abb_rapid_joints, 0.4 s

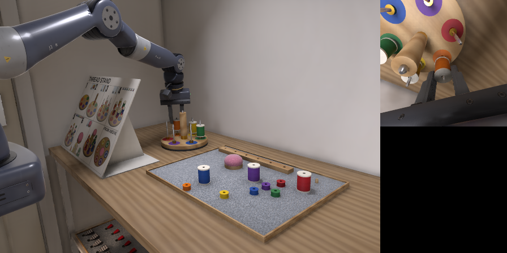R joints -10 78 29 7 64 -37, 746 145 80, 14 14 -98, -70 72 0, 29. Torso joints 589. Base. Camera -19 -650 333, 70 67 -25, 68 -73 -5
MoveAbsJ [-9.9,78.4,28.6,7.0,63.7,-36.9], vmax, fine, tool0;
g_MoveTo 29.5;
Set_torso [589.1];
Set_base [0.0,0.0,0.0];

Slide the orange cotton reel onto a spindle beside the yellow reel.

MoveAbsJ [-9.8,79.5,28.6,7.1,62.6,-37.1], vmax, fine, tool0;
g_MoveTo 24.6;
Set_base [0.1,0.2,0.0];
